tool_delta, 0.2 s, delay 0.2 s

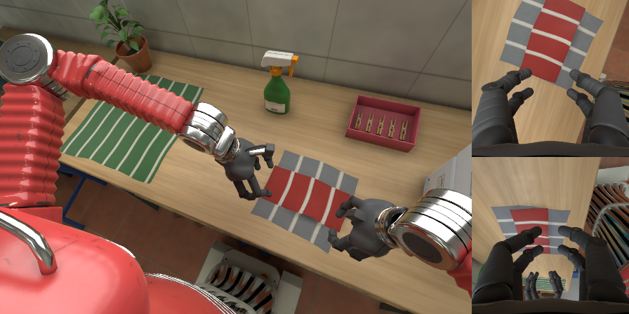R 139 571 113, -23 95 21, -47 8 -88, 25, tips 18 -21 146, 18 20 146, -18 20 147, -18 -20 147. L -30 589 241, 38 92 -7, -12 -3 -99, 60, tips 19 38 147, 18 -38 147, -18 -37 146, -18 38 146. Camera 687, -14 88 46, 99 16 0

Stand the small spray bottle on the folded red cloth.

R545512457495500502501t500500500i500501500m500501500r500499500 L492456476493508453525t500512500i500487500m500487500r500513500
